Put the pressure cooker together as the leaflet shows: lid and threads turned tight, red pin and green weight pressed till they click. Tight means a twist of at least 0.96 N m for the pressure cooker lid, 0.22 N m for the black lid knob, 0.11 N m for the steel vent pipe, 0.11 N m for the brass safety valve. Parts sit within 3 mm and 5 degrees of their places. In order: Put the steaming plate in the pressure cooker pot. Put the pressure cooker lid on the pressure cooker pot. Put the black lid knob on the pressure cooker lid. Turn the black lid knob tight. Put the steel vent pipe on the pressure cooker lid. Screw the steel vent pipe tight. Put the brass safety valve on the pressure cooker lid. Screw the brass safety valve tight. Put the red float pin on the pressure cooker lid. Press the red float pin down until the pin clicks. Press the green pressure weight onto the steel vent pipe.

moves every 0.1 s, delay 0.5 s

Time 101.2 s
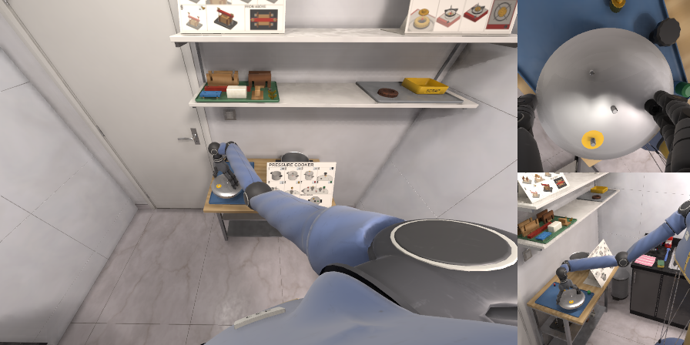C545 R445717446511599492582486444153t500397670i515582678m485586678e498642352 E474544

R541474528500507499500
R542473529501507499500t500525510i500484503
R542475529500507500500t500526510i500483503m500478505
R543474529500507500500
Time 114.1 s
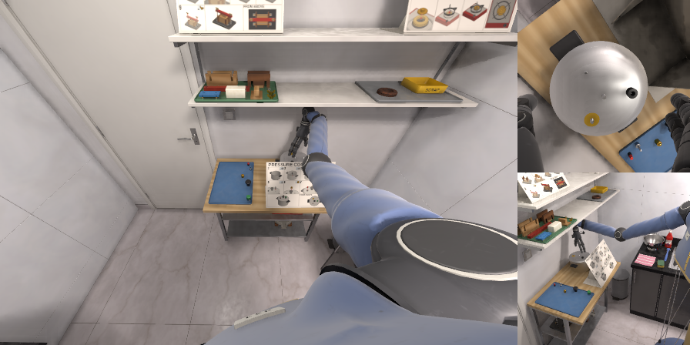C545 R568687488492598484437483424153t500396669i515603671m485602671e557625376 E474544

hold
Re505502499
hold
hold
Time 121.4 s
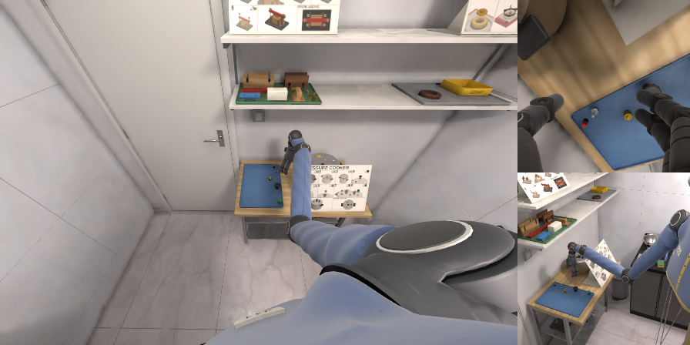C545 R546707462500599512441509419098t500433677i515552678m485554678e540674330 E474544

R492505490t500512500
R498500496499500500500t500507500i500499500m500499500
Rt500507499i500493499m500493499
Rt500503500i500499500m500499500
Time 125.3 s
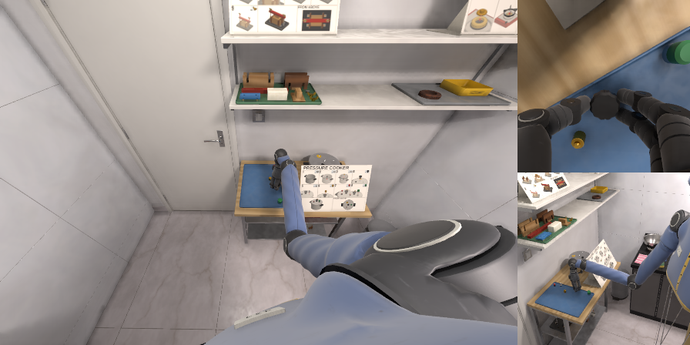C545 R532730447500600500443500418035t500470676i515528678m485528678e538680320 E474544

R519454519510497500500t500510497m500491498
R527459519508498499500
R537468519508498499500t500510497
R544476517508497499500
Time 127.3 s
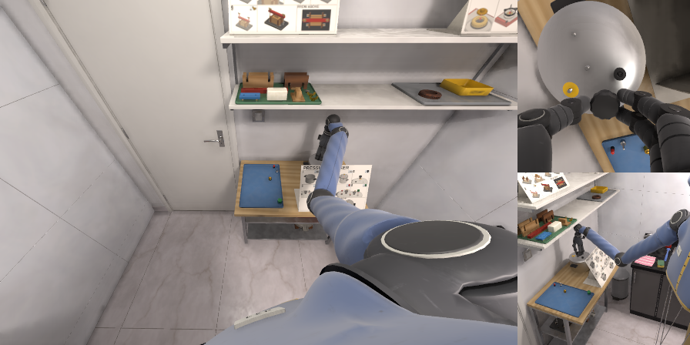C545 R607689478499600506458506409035t500471676i515528678m485528678e568650356 E474544

hold
hold
hold
R499498499
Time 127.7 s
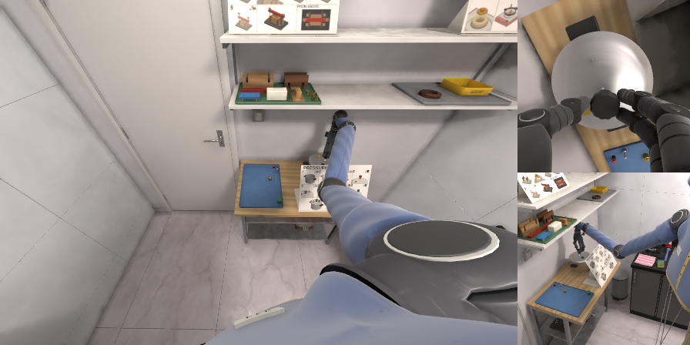C545 R616687480499600500460499409035t500471676i515528678m485528678e576643361 E474544

R498498499m500490497
hold
hold
hold
R500503499
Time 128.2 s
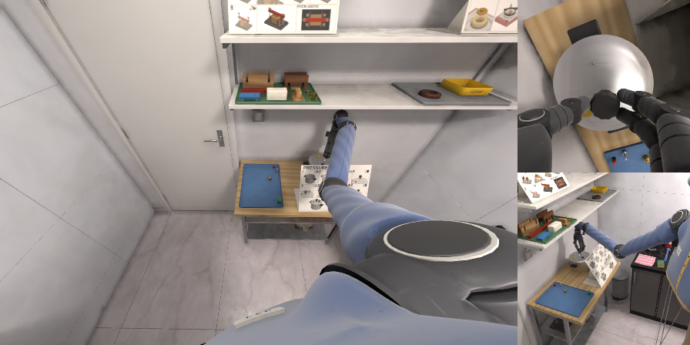C545 R616687480500600500459500409035t500471676i515528678m485528678e577643361 E474544

R500509500
R500510499500500499500
R500506498
R499502498500500500500
hold
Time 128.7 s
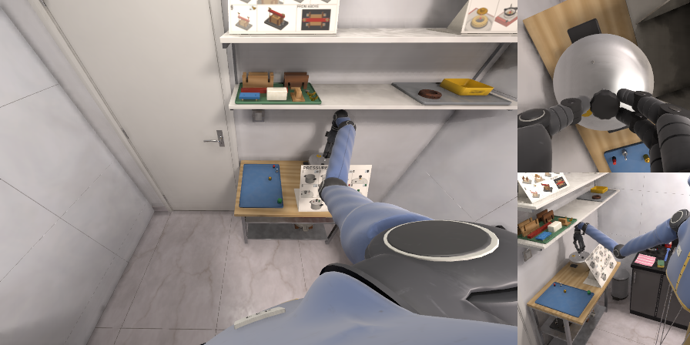C545 R616687480500600500459500409035t500471676i515528678m485528678e577643361 E474544

hold
hold
hold
hold
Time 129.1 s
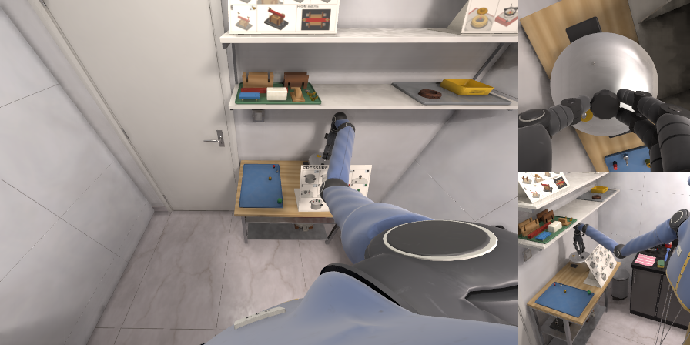C545 R616692480500600500459500409035t500471676i515528678m485528678e578643360 E474544

R500497498
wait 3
R499499498
R499501498
R499502498
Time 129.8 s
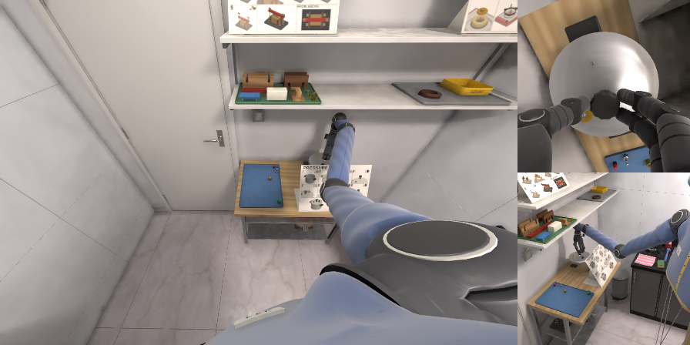C545 R616692480500600500459500409035t500471676i515528678m485528678e578643360 E474544

R499503498
R499503498
R500498498
R499497498
hold
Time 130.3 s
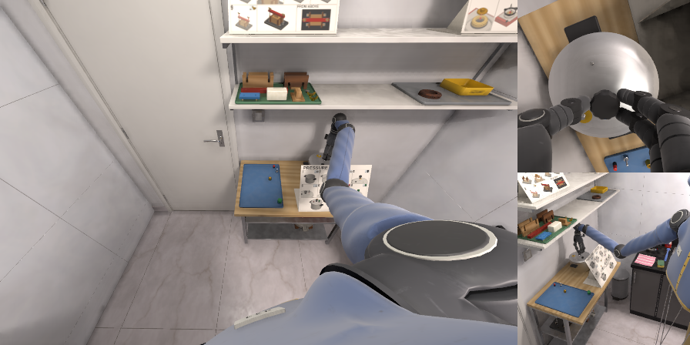C545 R616693480500600500459500409035t500471676i515528678m485528678e578644360 E474544

hold
hold
hold
hold
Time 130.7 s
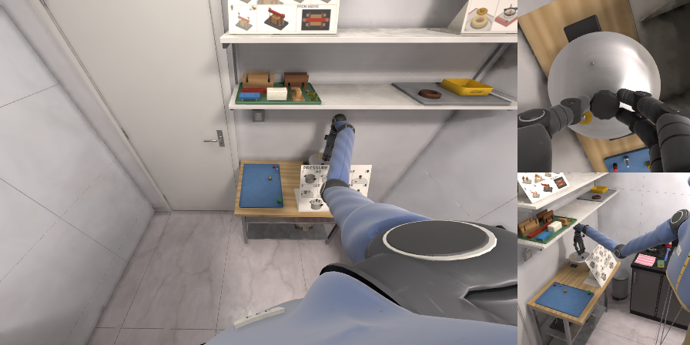C545 R616693480500600500459500409035t500470676i515528678m485528678e578644360 E474544

R499498498
R499499498
R499500498
R499500498
R499500498
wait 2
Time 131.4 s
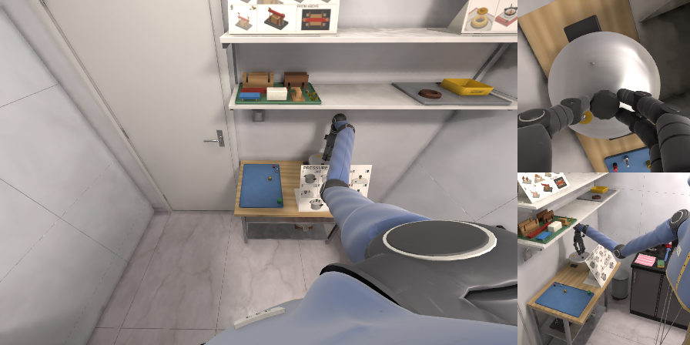C545 R616693480500600500459500409035t500470676i515528678m485528678e578644359 E474544

hold
hold
R499498498500503500500
R499499498500508500500
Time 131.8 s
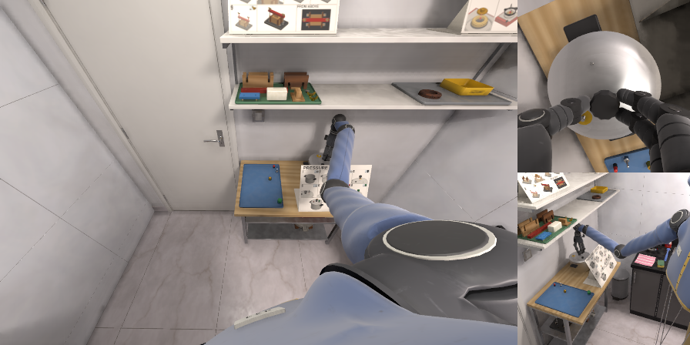C545 R616694480500600500459500409035t500470676i515527678m485528678e578644359 E474544

R499499498500516500500
R499498497500526500500i500494499m500492498
R499499497500532500500
R499499498500533500500
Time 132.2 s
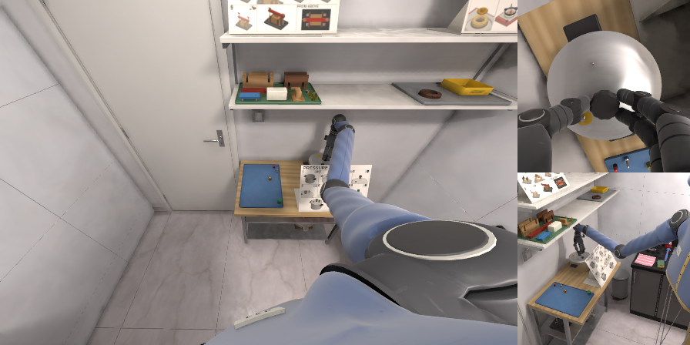C545 R616694480500600500458500409035t500470676i515527678m485528678e578644359 E474544

R499499498500534500500
R499499498500534500500
R499499498500534500500
R499499498500534500500
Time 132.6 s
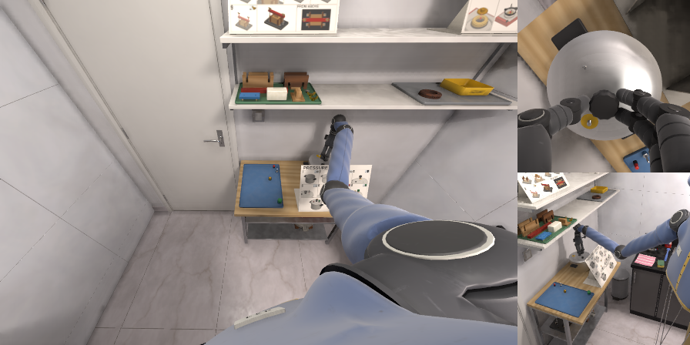C545 R616695480500600500431500428035t500470677i515527678m485527678e578645358 E474544

R499499498500533500500
R499499498500534500500
R499499498500534500500
R499499498500534500500
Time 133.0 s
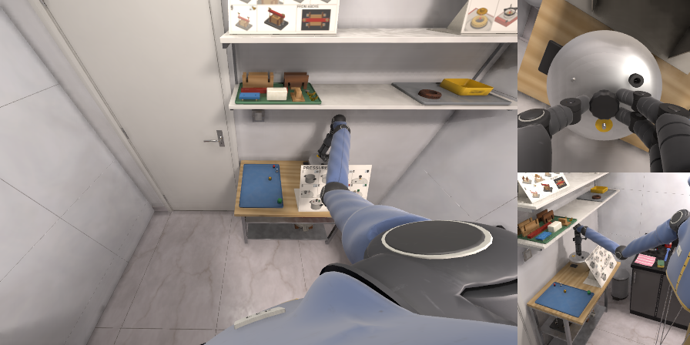C545 R616695480500600500405500469035t500470677i515527678m485527678e578646357 E474544

R499498498500534500500
R499498498500533499500
R499499498500533499500
R500498498500533500500
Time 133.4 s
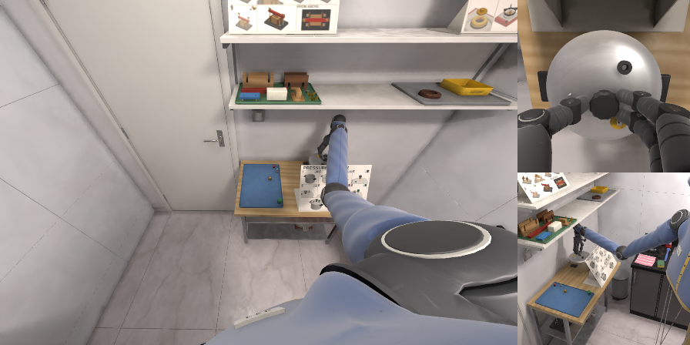C545 R616695480500600499401500517035t500470676i515527678m485527678e579647357 E474544

R500498498501534500500
R499498498500534500500
R499498498500533500500
R499498499500534500500
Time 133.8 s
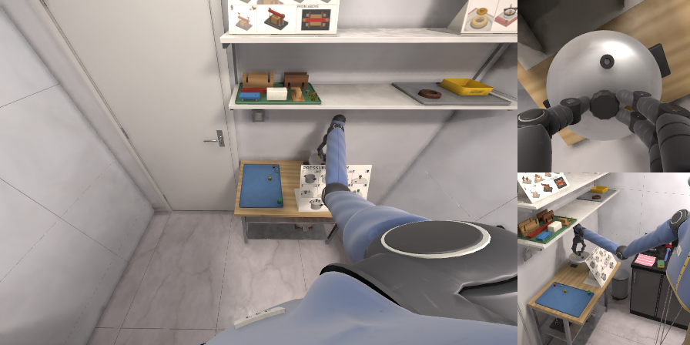C545 R616695480500600499421501561035t500470676i515527678m485527678e580647357 E474544

R500498498500533500500
R500499498500534500500
R500499498500534500500
R500498498500533500500
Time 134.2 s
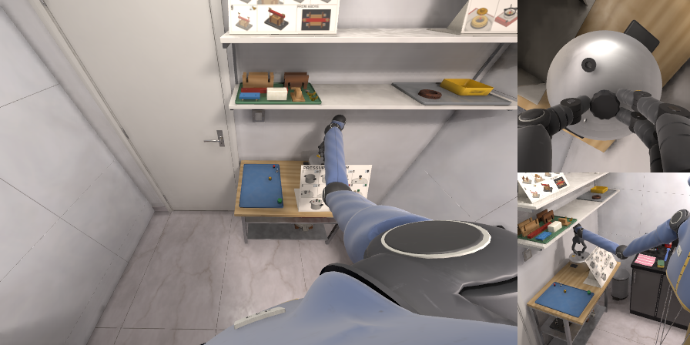C545 R616695480500600500460500591035t500470676i515527678m485528678e580645358 E474544

R500498499500533500500
R500499499499533500500
R500499498499533500500
R500498498500533500500
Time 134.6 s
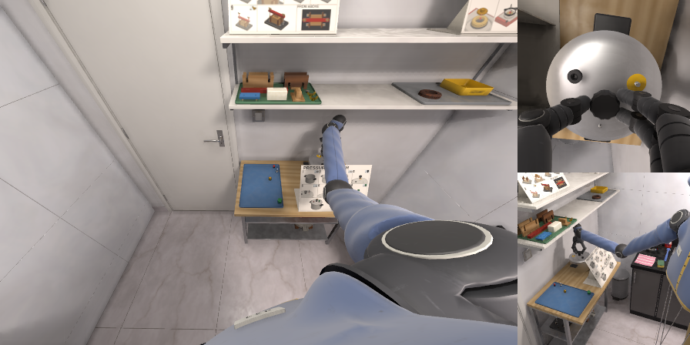C545 R616695480500600500508500600035t500470676i515527678m485528678e581643359 E474544

R501498498500533500500
R501498498500533500500
R501498498499533500500
R501498498499533500500
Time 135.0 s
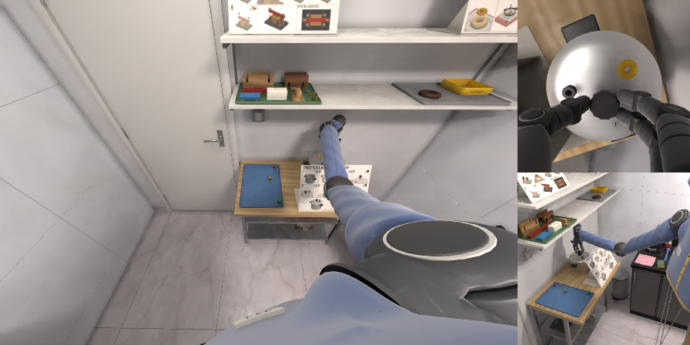C545 R616695480500600500554500584035t500470676i515527678m485528678e581640362 E474544

R501498498500534500500
R501498497500533500500
R501498497499533500500
R501497497499533500500
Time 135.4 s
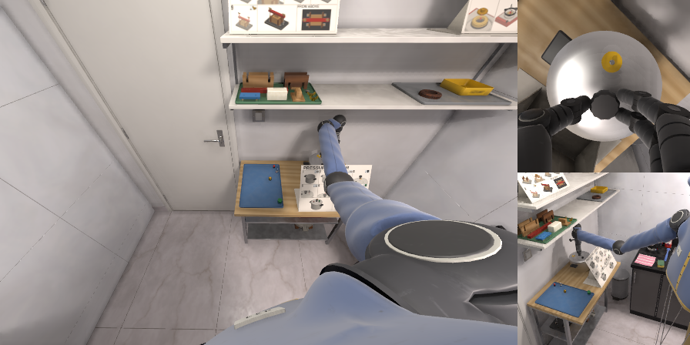C545 R616695480500600500587500550035t500470676i515527678m485528678e581636365 E474544

R501497497499533500500
R501497496500534500500
R501497496500533500500
R500497496499533500500
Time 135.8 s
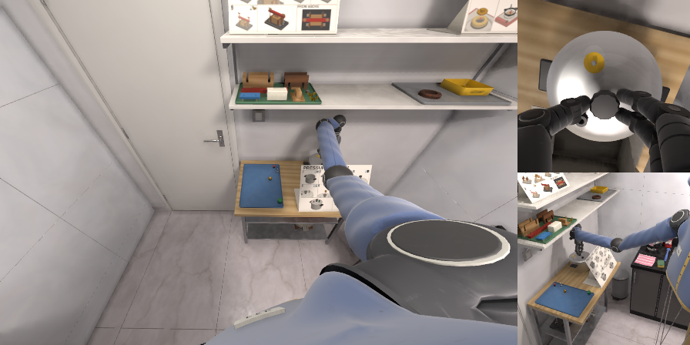C545 R616695481500600500600500503035t500470676i515527678m485527678e580630370 E474544

R500497496499533500500
R500497496499533500500
R500497496499534499500
R500497496500526499500
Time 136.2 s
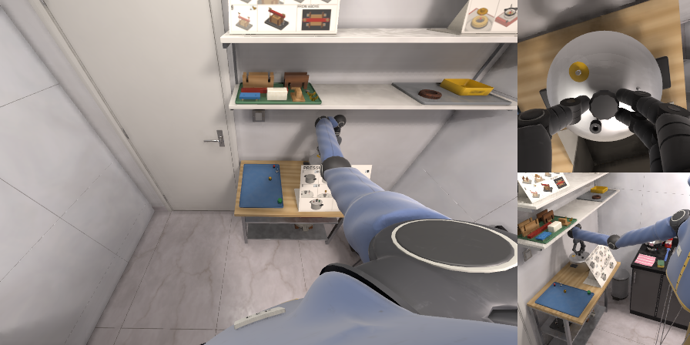C545 R616695481500600501590501455035t500469677i515527678m485527678e576622375 E474544

R500497495
R501497495500505500500
hold
hold
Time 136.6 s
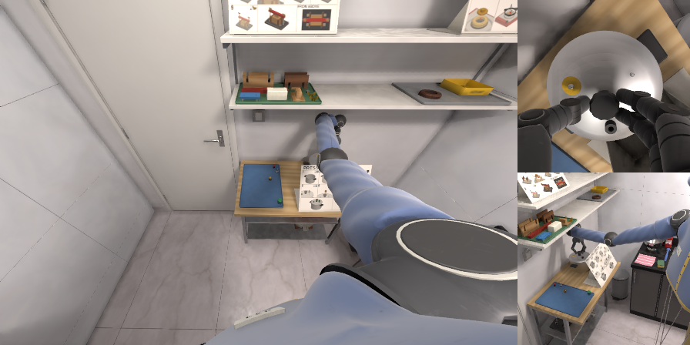C545 R616695481500600500560500420035t500470676i515527678m485527678e572615379 E474544

R500497494500503500500t500510497i500494498e505510494
R500497493500501500500t500504499i500497499m500496499e508516491
R500497494501481500500t500500499i500501500m500501500e512524486
R499497494501460500500t500499500i500502500m500503500e513529482
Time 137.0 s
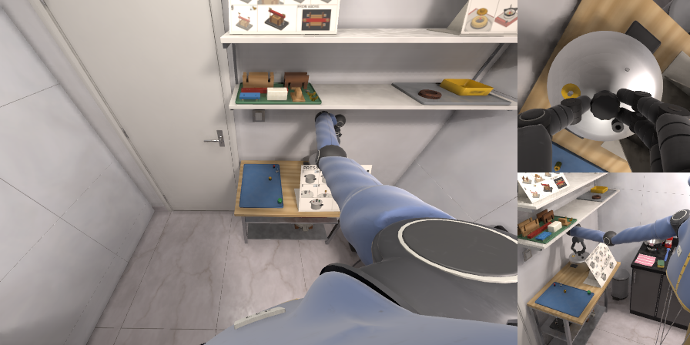C545 R616695481500600499552500415035t500471676i515528678m485528678e571614380 E474544

R499497494500447500500t500498500i500503500m500504500e513531479
R499497495500443500500t500497500i500504500m500505500e509528480
R500496495500441500500t500496500i500505500e504525483
R499496496501441500500t500496500m500503500e501521486
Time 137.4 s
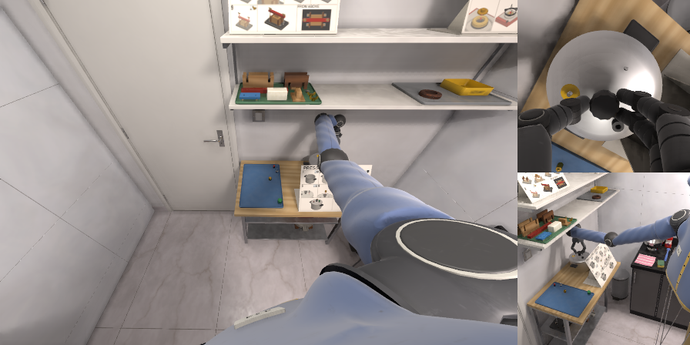C545 R616695481500600500558500419036t500469676i515528678m485528678e575620376 E474544

R500496497501442501500t500498500e498518488
R499498498501443501500e496516490
R500497498501442500500
R500498497501442500500
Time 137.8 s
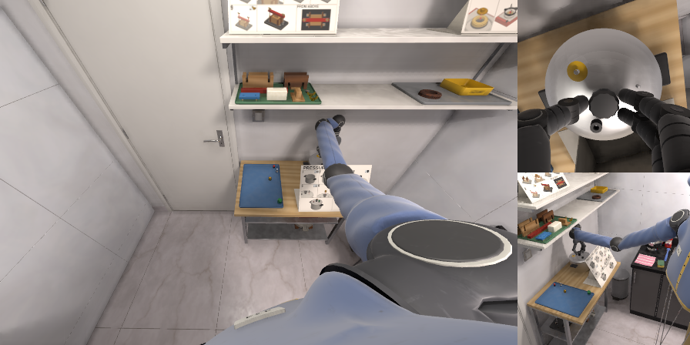C545 R615695480501600498599499484044t500466676i515532678m485533678e581633367 E474544

R500498497500443500500
R500498498500443500500
R500498498501444500500
R500497498501444500500
